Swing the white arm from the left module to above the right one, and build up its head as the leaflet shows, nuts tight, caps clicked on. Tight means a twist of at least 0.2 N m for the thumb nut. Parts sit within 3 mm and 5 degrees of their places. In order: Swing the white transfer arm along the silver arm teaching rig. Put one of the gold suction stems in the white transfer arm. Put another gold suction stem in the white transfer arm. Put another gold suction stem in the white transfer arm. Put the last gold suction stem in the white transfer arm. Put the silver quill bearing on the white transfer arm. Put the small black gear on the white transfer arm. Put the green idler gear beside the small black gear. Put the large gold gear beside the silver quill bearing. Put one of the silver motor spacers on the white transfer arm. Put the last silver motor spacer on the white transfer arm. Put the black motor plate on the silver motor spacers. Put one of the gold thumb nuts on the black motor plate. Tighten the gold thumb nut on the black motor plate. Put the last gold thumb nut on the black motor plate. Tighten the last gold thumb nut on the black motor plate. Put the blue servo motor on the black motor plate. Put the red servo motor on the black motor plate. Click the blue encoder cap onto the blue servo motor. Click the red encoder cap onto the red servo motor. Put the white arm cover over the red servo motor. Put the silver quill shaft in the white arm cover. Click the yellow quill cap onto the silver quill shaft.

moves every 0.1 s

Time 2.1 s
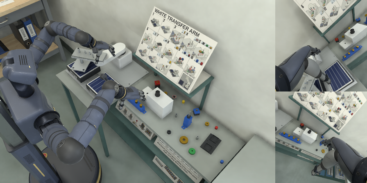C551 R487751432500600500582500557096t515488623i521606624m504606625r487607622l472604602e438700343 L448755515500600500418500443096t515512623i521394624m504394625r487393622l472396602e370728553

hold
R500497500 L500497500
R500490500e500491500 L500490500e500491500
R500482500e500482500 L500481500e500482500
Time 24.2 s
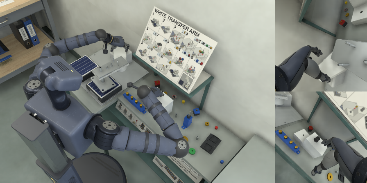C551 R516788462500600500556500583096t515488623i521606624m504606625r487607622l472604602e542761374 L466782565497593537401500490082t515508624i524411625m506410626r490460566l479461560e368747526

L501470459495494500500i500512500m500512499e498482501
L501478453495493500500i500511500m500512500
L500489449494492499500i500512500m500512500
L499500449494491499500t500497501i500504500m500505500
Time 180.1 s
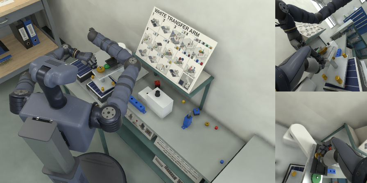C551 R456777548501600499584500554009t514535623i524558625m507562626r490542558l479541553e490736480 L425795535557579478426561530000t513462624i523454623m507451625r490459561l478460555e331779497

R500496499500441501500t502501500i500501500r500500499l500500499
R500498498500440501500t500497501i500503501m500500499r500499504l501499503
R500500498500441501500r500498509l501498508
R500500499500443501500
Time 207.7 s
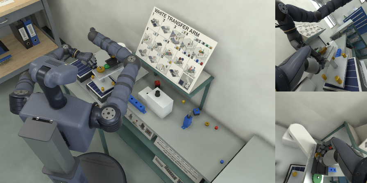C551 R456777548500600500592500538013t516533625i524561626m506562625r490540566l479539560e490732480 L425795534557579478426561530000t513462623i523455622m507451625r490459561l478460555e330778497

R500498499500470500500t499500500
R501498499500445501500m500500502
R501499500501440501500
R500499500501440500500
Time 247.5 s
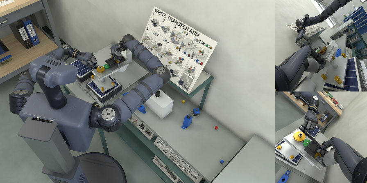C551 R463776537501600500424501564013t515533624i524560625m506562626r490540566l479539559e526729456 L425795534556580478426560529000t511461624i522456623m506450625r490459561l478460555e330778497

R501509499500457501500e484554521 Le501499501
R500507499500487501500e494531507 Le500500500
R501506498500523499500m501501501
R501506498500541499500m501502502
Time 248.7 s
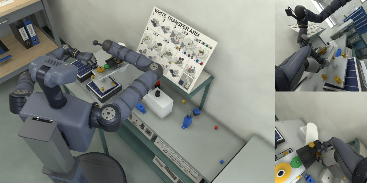C551 R464777537499600500553500585013t515533624i524560625m507561625r490540566l479539559e518731464 L425795534556580478426560529000t511461624i522456623m506450625r490459561l478460555e330778497

R500507498499559499500e454496531
R499507498499559499500m499501502e450482526
R499505498500545499500e456465515
R499500499500502499500e489464496
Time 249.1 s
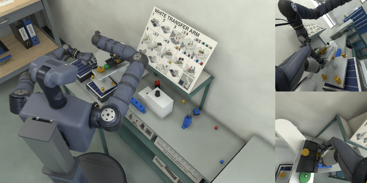C551 R463777537500600500595500532013t515533624i524560625m506561625r490540566l479539559e499722474 L425795534556580478426560529000t511461624i522456623m506450625r490459561l478460555e330778497

R500497500500462500500e525480481
R502498500500444501500 Li501496501
R502499499501441500500m501501501
R502499499501441500500
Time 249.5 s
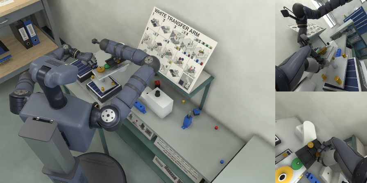C551 R463776537500600499543501590013t515533624i524560625m506561626r490540566l479539559e513719465 L425795534556580478426560529000t511461624i522457623m506450625r490459561l478460555e330778497

R501499499501442501500
R501499500501447501500e529514477
R501500500501452501500m500500499
R500499500501455501500
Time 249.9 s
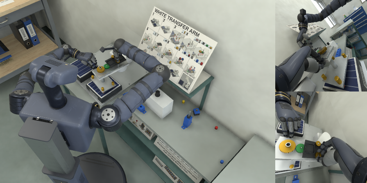C551 R463776537500600499469501595013t515533624i524560625m506561626r490540566l479539559e525725455 L425795534556580478426560529000t511461624i522456623m506450625r490459561l478460555e330778497

R500499500501457501500
R501499500501458500500
R501503500501457500500
R500506500500456501500
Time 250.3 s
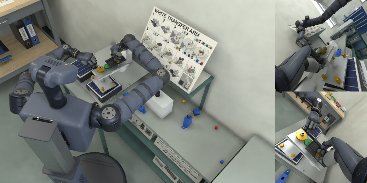C551 R464777537500600500419500559012t515533624i524560625m506560625r490540566l479539559e526734457 L425795534556580478426560529000t511461624i522456623m506450625r490459561l478460555e330778497

R501507500500466501500
R500506499500498500500e501496498
R500506498500529499500e510470486
R501506498500542499500m500504502e510464483
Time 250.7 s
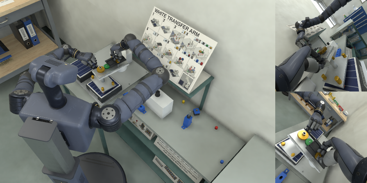C551 R463777537500600501424500565012t514533624i524560625m506559624r490540566l479539559e525732457 L425795534556580478426560529000t511461624i522456623m506450625r490459561l478460555e330778497

R502506498500542500500e504467487
R502506498499540500500m500504502e498471493
R502506498499540500500
R501506499500541500500m500504503e486476505
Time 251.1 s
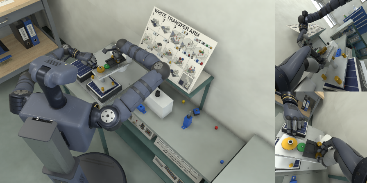C551 R463777537499600500473500596012t514534624i524560625m506560624r490540566l479539559e525719454 L425795534556580478426560529000t511461624i522456623m506450625r490459561l478460555e330778497

R501506499500541499500t501499501e481477509
R502506498499545499500e474480515
R502506498499552500500e466484522
R502506499499556500500e459488527 Lt500497499
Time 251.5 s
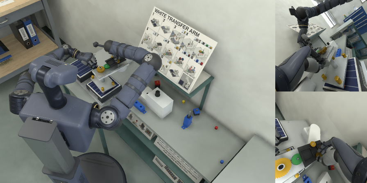C551 R463777537499600500542500591013t515533625i524560625m506561625r490540566l479539559e514710460 L425795534556580478426560529000t511461624i522456623m506450625r490459561l478460555e330778497

R502506499500558499500e454494529
R501506498500559499500e451501529
R501506498500559499500t500500499m501503503e452507527
R501506498499544500500e465509519
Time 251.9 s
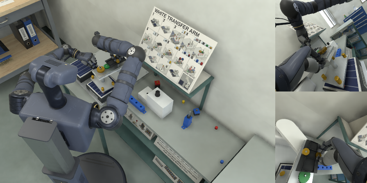C551 R464777537500600500595500530013t515533624i524560625m507561625r490540566l479539559e495709471 L425795534556580478426560529000t511461624i522456623m506450625r490459561l478460555e330778497

R501506498499521500500
R501506499500506500500m500503503
hold
hold
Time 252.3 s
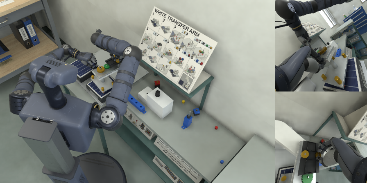C551 R464777537500600500598500520013t515533624i524560625m507560625r490540566l479539559e491710473 L425795534556580478426560529000t511461624i522456623m506450625r490459561l478460555e330778497

R500503499500485500500
R501499499500462500500m500504503
R502498500501446501500m500504503e543492476
R502499501501441501500
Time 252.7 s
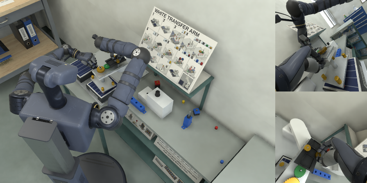C551 R463776537500600499571501570013t515533624i524560625m506562627r490540566l479539559e501708468 L425795534556580478426560529000t511461624i522456623m506450625r490459561l478460555e330778497

R501499500501441500500m500503501e547505472
R501500499501443500500
R501500499501447501500m500502500
R501499499501453501500m500499498e528516482
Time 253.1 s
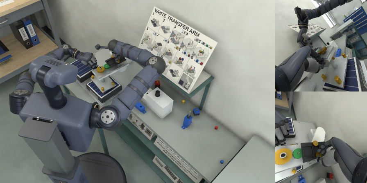C551 R463777537500600499499501600014t515533624i524560625m506564627r490540566l479539559e519713457 L425795534556580478426560529000t511461624i522456623m506450625r490459561l478460555e330778497

R501499500501457501500m500497498
R501499500501459501500
R501500500501461501500
R501499500501461500500e507538505
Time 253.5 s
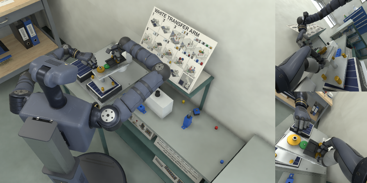C551 R463776537500600499443501582013t515533624i524560625m506561626r490540566l479539559e526721454 L425795534556580478426560529000t511461624i522456623m506450625r490459561l478460555e330778497

R501502500501458500500e501552512
R501507499500454500500e490557519
R501508499500463501500e486542517 Le500502499
R500507499500498500500e500516502
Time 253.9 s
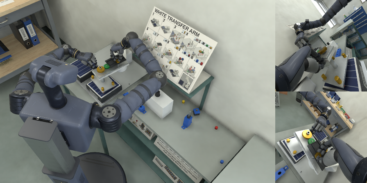C551 R463777537499600500410499543012t516532624i524560625m506558624r490540566l479539559e523742460 L425795534556580478426560529000t511461624i522456623m506450625r490459561l478460555e330778497

R501506498500531499500
R502506498500544499500m500503502
R502506499499544500500t500500501m500503502
R501506499499544500500e502480496
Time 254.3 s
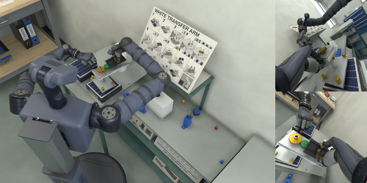C551 R463777537499600500450500587012t515533624i524560625m506560624r490540566l479539559e527738455 L425795534556580478426560529000t511461624i522456623m506450625r490459561l478460555e330779497

R501506499500546499500
R501506499500547499500
R501506499499550499500m500502503
R501506499499555500500t501499500e473488524
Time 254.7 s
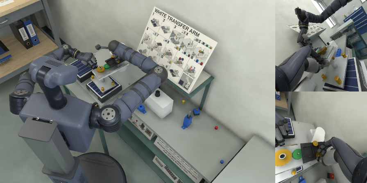C551 R463777537500600500519500598012t515533625i524560625m506561625r490540566l479539559e523731459 L425795534556580478426560529000t511461624i522456623m506450625r490459561l478460555e330779497

R501506499500558499500e464489529
R501506498500559499500e458495531
R500507498500559499500m501503503e454494529
R500507499499559499500e448478524
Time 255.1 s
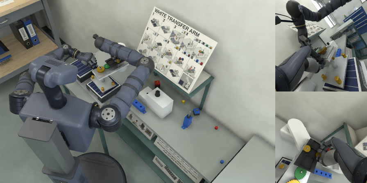C551 R464777537499600500587500549013t515533625i524560625m507560625r490540566l479539559e507727471 L425795534556580478426560529000t511461624i522456623m506450625r490459561l478460555e330778497

R500503499500533499500e467475511
R499499499500487499500t499500500m500504503
R501498500500454501500m500504502e535492479
R502498500501443501500
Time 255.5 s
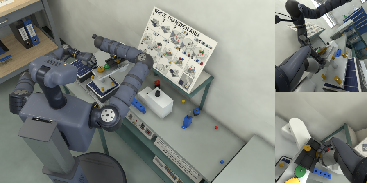C551 R463777537500600499573501568014t515533625i524560625m507562627r490540566l479539559e505720470 L425795534556580478426560529000t511461624i522456623m506450625r490459561l478460555e330778497

R501499500501441500500m500503501e545503470
R500499500501440500500
R501499500501443501500m500501500
R501500499501449501500e527513478
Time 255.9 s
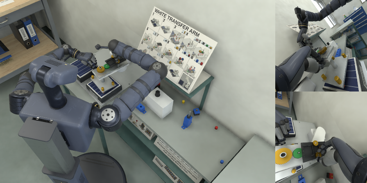C551 R464777537501600498498502600015t515533625i524560625m507564627r490540566l479539559e522724458 L425795534556580478426560529000t511461624i522456623m506450625r490459561l478460555e330778496

R501499500502453501500m500498499
R500498500501456501500m500497499
R500498500501457501500
R500500500501457501500m500498499
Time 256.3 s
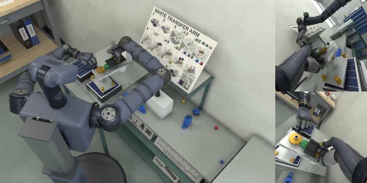C551 R464776537501600499438501578013t515533625i524560625m506561626r490540566l479539559e527730455 L425795534556580478426560529000t511461624i522456623m506450625r490459561l478460555e330778496

R501504500501456501500
R501507499501454500500
R500507499501476500500
R500506499500513500500m500502501e505487494
